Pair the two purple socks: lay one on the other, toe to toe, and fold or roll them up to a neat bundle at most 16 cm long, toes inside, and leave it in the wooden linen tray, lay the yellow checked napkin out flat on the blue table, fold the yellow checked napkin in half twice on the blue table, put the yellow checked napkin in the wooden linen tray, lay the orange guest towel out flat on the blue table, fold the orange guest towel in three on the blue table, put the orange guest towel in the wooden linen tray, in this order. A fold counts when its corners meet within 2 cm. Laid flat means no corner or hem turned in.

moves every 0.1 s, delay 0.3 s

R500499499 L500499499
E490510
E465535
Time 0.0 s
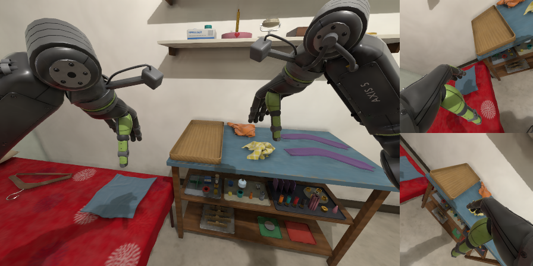C525 R545535338500600500485500599096t515488623i521606624m504606625r487607622l472604602e602539300 L461545326500600500515500401096t515512623i521394624m504394625r487393622l472396602e405539283 E492525

E433568
E407594
E398604
E409593
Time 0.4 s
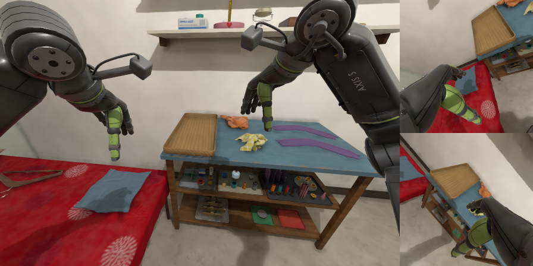C532 R532532343500600500473500596096t515488623i521606624m504606625r487607622l472604602e593536312 L450542321500600500527500404096t515512623i521394624m504394625r487393622l472396602e399536272 E485532

E438563
hold
hold
hold
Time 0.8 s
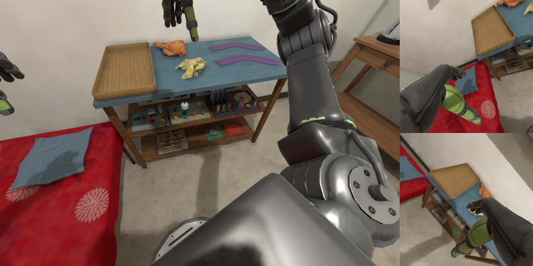C555 R485524350500600500439500579096t515488623i521606624m504606625r487607622l472604602e553527344 L417533298500600500561500421096t515512623i521394624m504394625r487393622l472396602e389528233 E462555

hold
hold
hold
hold
B502497499
